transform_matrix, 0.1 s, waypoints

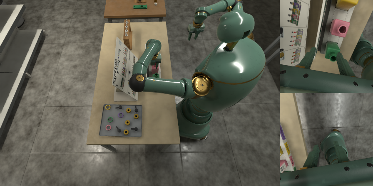R 370 -223 201, 0 0 -100, -58 -81 0, 40. L 420 197 191, 1 0 -100, -71 -70 -1, 56. Base. Camera 6 709 1071, 34 -30 -89, -72 -70 -3
right matrix: 0.815 -0.580 0.001 0.370 -0.580 -0.815 -0.001 -0.223 0.001 0.000 -1.000 0.201; gripper: 0.040
left matrix: 0.700 -0.714 0.007 0.420 -0.714 -0.700 0.002 0.197 0.003 -0.006 -1.000 0.191; gripper: 0.056
base: 0.000 0.000 0.000

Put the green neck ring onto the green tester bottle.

right matrix: 0.813 -0.583 -0.003 0.370 -0.583 -0.813 0.005 -0.223 -0.005 -0.003 -1.000 0.201
left matrix: 0.706 -0.708 0.005 0.415 -0.708 -0.706 0.000 0.207 0.003 -0.004 -1.000 0.190
